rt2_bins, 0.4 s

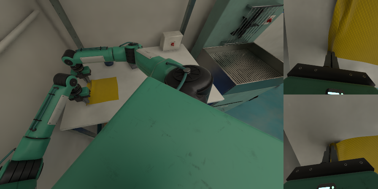R 701 -222 21, -1 0 -100, -66 -75 1, 4. L 565 -102 22, 0 0 -100, -67 -74 0, 2. Camera 96 -59 584, 29 -44 -85, -83 -56 0

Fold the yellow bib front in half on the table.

0 109 107 170 128 128 129 255 109 107 170 128 128 128 255
